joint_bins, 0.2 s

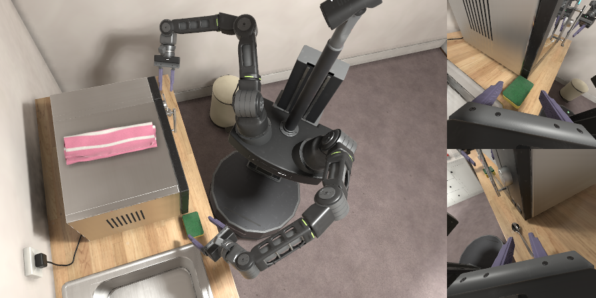R joints -13 -57 -84 96 -19 79 -105, 78 -585 82, 63 28 -72, 43 -90 3, 37. L joints 0 64 26 59 10 68 -97, 570 -135 87, -26 -75 -61, -94 33 0, 92. Torso joints 587. Camera 847 -48 1322, -44 -12 -89, -44 89 10

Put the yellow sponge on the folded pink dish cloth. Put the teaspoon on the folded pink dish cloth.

126 132 119 130 132 125 118 86 128 130 128 127 128 128 126 212 128
